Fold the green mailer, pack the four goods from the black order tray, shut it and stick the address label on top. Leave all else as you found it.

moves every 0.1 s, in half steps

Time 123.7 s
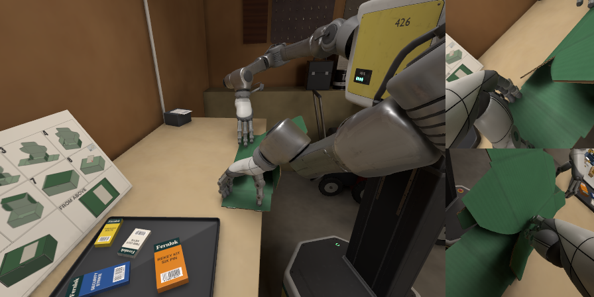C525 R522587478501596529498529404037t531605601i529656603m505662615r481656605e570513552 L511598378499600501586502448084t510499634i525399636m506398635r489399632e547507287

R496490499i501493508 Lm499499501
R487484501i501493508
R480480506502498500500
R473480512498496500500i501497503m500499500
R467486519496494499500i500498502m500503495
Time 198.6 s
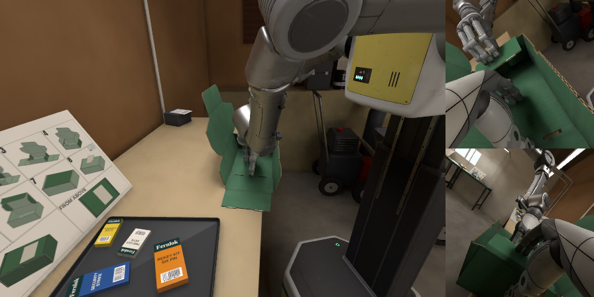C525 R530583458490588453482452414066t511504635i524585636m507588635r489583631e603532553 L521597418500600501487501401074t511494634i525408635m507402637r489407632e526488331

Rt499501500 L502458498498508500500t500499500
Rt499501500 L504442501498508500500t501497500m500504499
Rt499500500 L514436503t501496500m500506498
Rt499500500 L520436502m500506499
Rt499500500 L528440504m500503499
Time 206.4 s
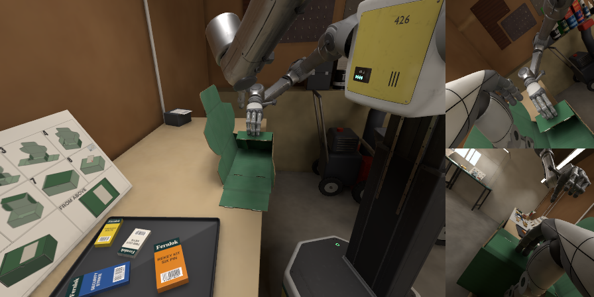C525 R530583458490588453482452414065t511504635i524584635m506587635r489583631e603532553 L511533416508593537484538409067t512491634i525408635m507407635r488406631e540459306

Rt499500500 L421460505508498500500
Rt499500500 L420474511506500499500
Rt499500500 L416486516e475510556
Rt499500500 L412496517
Rt499500500 L412496519502498502500
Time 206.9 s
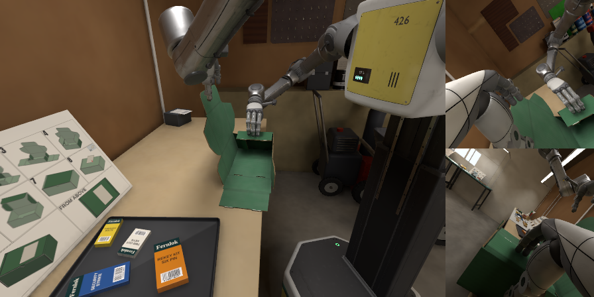C525 R530583458490588453482452414065t511504635i524584635m506587635r489583631e603532553 L487528420509591541484542410067t512491634i525408635m507407635r488406631e534460318

Rt499501500 L412504517
Rt499501500 L416516516
Rt499501500 L436532512
Rt499500500 L464548506
Rt499500500 L488552499
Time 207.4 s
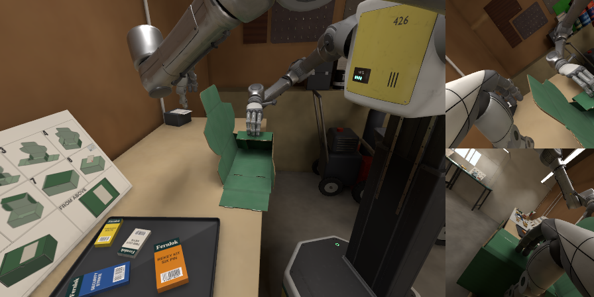C525 R530583458490588453482452414065t511505635i524585636m506587635r489583631e603532553 L470534423508591541485542411067t512491634i525408635m507407635r488406631e527473333

Rt499500500 L503544497e494528509
Rt499500500 L507526497502500500500
Rt499500499 L505510497
Rt499500499
Rt499500500 L502498498
Rt499500500
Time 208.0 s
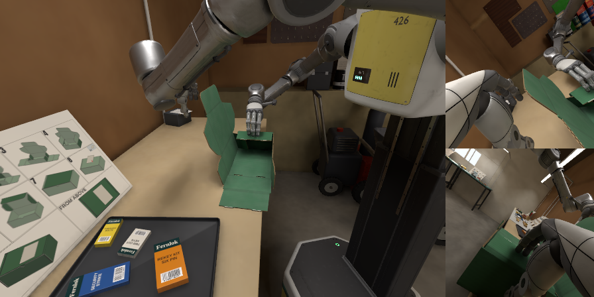C525 R530583458490588453482452414065t511504635i524584635m506587635r489583631e603532553 L471541423508590542484543411067t512491634i525408635m507407635r488406631e527477334

Rt499500500 L504498499
Rt499501500 L509498498
Rt499500500 L515498497
R502500498t499500500 L521496499
Rt499500500 L523496497
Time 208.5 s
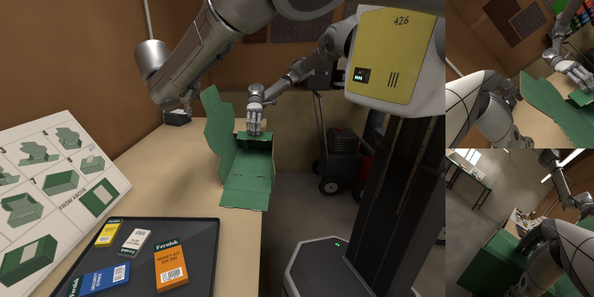C525 R530583458490588453482452414065t511504635i524584636m506587635r489583631e603532553 L473541423508590542484543411067t512491634i525408635m507407635r488406631e527476332

Rt499500500 L526496495
Rt499500500 L528494496
R502500498t499500500 L528492494
Rt499501500 L528492494
Rt499502500i501497500m500498500r500499500 L528492492i500500501
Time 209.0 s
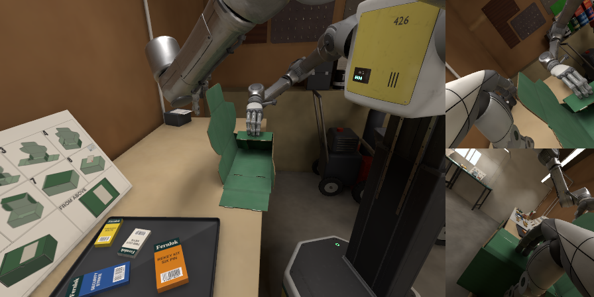C525 R530583458490588453482452414065t511504635i524584636m506587635r489583631e603531553 L479540423508590542484543411067t512491634i525408635m507407635r488406631e529472326

Rt499502500r500498500 L528492492
Rt499502500 L528492492
Rt499502499i500497499m500498500r500498500 L528492492
Rt499502499 L528492492500502500500
Rt499502500i500497500m500498500r500498500 L528492492
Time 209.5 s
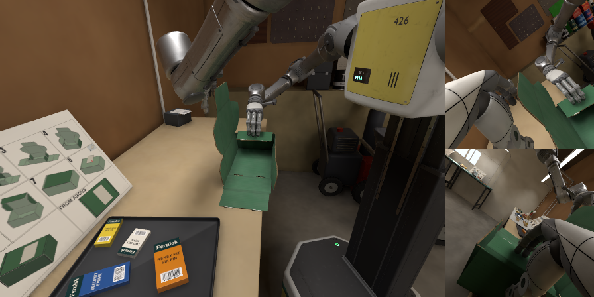C525 R530583458490588453482452414059t511507635i525581635m506584635r489580631e603531553 L487538421508591542484542411067t512491634i525408636m507407635r488406631e531469321

Rt499501500i500497500m500498500 L526494494
Rt499501500 L524496493
Rt499502500i500496500m500497500r500498500 L526496492
Rt499502500r500498500 L528496492
Rt499502500 L526496494
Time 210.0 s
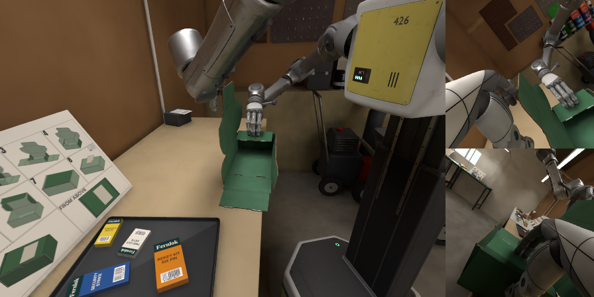C525 R530583458490588453482452414055t512509635i525579635m506581635r489577631e603531553 L493537419508591542484542411067t512491634i525408636m507407635r488406631e533467316

Rt500503499i500496499m500497499r500497500 L524496495
Rt500503499i500495499m500497500r500497500 L518498494
Rt501504499i500509500m500506500r500508500 L513498495
Rt501504500i500512501m500508501r500512500
Ri500512501m500508501
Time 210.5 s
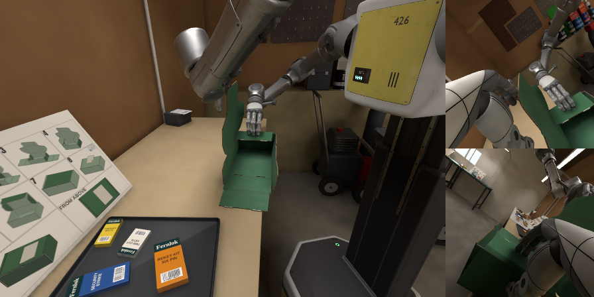C525 R530583458490588453482452414056t513515634i525587636m506586635r489585631e603531553 L497537419508591542484542411067t512491634i525408636m507407635r488406631e534467313

Rt500501500i500503500m500505500
Ri500499500
Ri500497500
Ri500498500m500499501
hold
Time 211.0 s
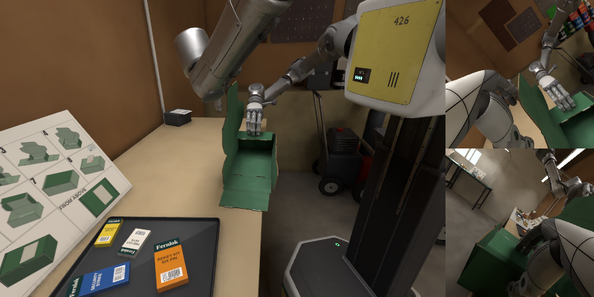C525 R530583458490588453482452414057t513515634i525588636m506590635r489587631e603531553 L497537419508591542484542411067t512491634i525408636m507407635r488406631e534467313

Rm500498500
Ri500498500
R503500497504500499500m501497500
R501502496509500498500i500499499
R499504494513500497500
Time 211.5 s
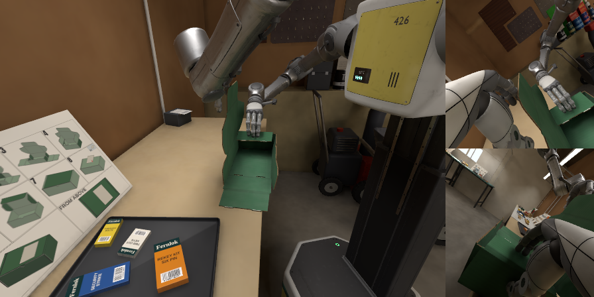C525 R530583458491590457481456412055t513515634i525586635m507588636r489587631e601529554 L497537419508591542484542411067t512491634i525408636m507407635r488406631e534467313

R501504494517500498500m500498500
R501506494519500496500i500501501
R501506494519500496500
R500506492519500496500
R502506492521498497500m499499500
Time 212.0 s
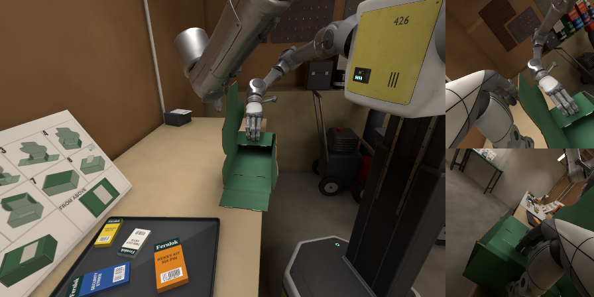C525 R530586457495596474480473406055t513515634i525587636m507587635r489587631e589518556 L497537419508591542484542411067t512491634i525408636m507407635r488406631e534466313

R501506494519498496500
R501504494517500496500
R501502496513500497500
R501502496509500498500
R503500497507500497500
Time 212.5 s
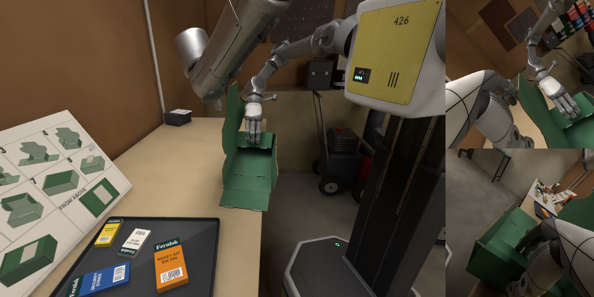C525 R530587457497599485480485403055t513515634i525587636m506586635r489587631e578511555 L497537419509591542484542411067t512491634i525408636m507407635r488406631e534466313

R502500498
Rm500500499
R502498498
hold
hold
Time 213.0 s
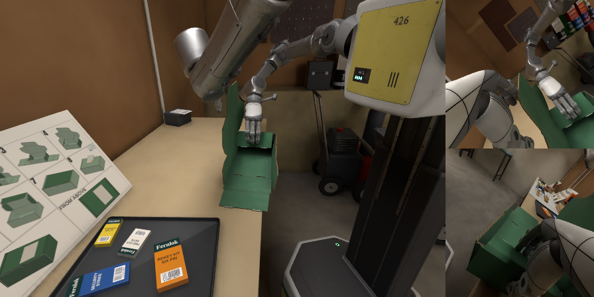C525 R530587457498599487480487403055t513515634i525587636m506587634r489587631e577510555 L497537419509591542484542411067t512491634i525408636m507407635r488406631e534466313

R502502500504500499500t500501500m500501501r500499500
R503506503511500498500t501504500r500495500
R503508505515500497500t501505500
R503506505517500496500t501505500r500495500
R503506503517500496500t501504500r500495500
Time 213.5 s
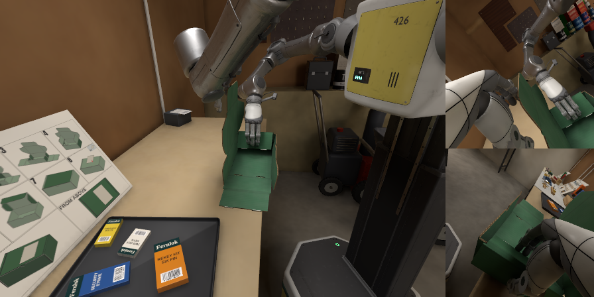C525 R530589458500600498479498402051t514520634i525587636m506588635r489582631e573509553 L497537419508591542484542411067t512491634i525408636m507407635r488406631e534466313

R502504498515500497500t501504500r499500500
R502502498511500498500r500501500
R502502498506500499500t500502500i500497500m500498500r500501500
R502500498504500499500t500505499i500495499m500497499r500499500
R502500498t500505499
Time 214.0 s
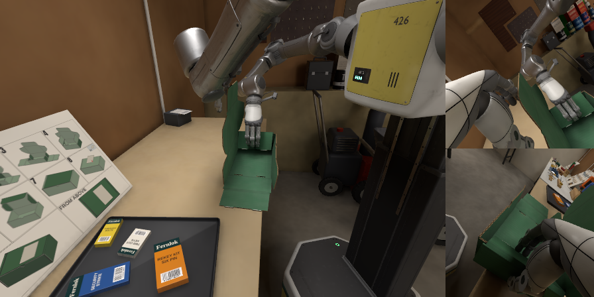C525 R530590459502600506479506402045t514524634i525585635m506586635r489581631e569509552 L497537419508591542484542411067t512491634i525408636m507407635r488406631e534466313

Rt500506499m500497500
Rt500506499i500496500r500499500
Rt500508499i500496500m500497500
Rt500509499i500495500r500499500
Rt500510498i499494499m500496499r500498500
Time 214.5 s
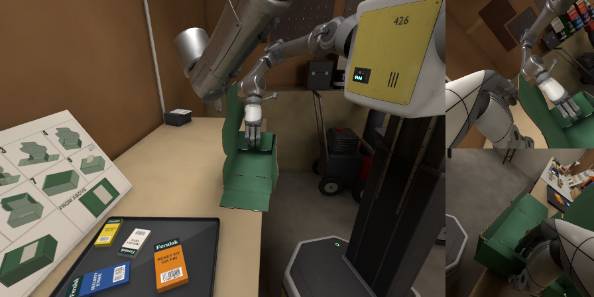C525 R530590459502600506479506402039t515527634i525582635m506583635r489580631e569509552 L497537419509591542484542411067t512491634i525408636m507407635r488406631e534466313

Rt500510498i499493499m500495499
R503498497t500511498i499492499m500495499r500498500
Rt500511497i500492499r500498500
Rt500511497i500492499m500496499r500498500
Rt499510498m500496500r500498500
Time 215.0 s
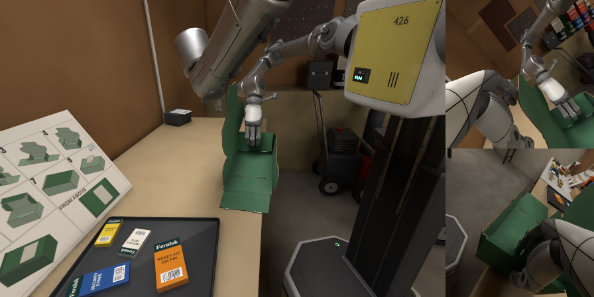C525 R530590458502600506479506402030t516532633i525578635m506579634r489577631e569509552 L497537419509591542484543411067t512491634i525408636m507407635r488406631e534466313

Rt499507499
Rt498504499i500496499m500498500
R504496499t499512497i499492499m500496499r500498499
R505496503498500502500t499517494i499490498m500495498r500497499
R505498505493500503500t500519494i499488498m500493498
R504498509493498503500t499518494i499488497
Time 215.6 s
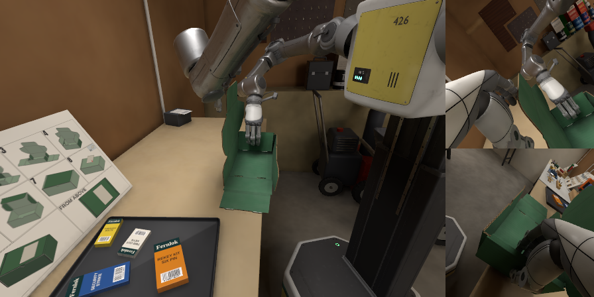C525 R531590459501600503479503402025t516535632i525576635m506576634r489575631e570508553 L497537419509590542484543411067t512491634i525408636m507407635r488406631e534466313

R504498509496498501500t499518494i499487497m500493499r500498500
R503500505496500501500t499518494i499486497r500497500
Rt499519493m500493498
R502498500t499521492i498485496m500492497r500497499
Rt499523492i498485496r500496499
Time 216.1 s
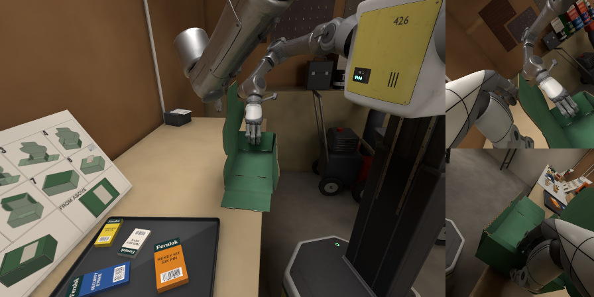C525 R531590460500600500480500402022t516536632i525574635m506575634r489573631e573507554 L497537419509591542484543411067t512491634i525408636m507407635r488406631e534466313

Rt499523492i498484496m500492498
Rt499525491m500491498
Rt499526490i499483495
Rt499528489i499482495m500490497r500496499
Rt499529488i498481494m500489496
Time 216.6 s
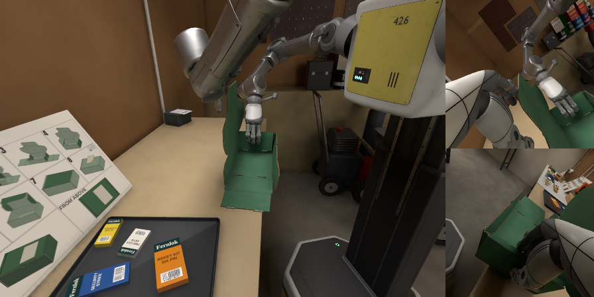C525 R531590461500600500480500402021t516537633i525574635m507574635r489572631e573507554 L497537419509591542484542411067t512491634i525408636m507407635r488406631e534466313

Rt499529488
Rt498529488
Rt498529488
Rt498528488
Rt498528488
Rt498528488
Rt497528488
R502500498502500500500t498531486i498480493m499488496r500496499
R503506497506500499500t498532485
R503510497507500497500t498532485
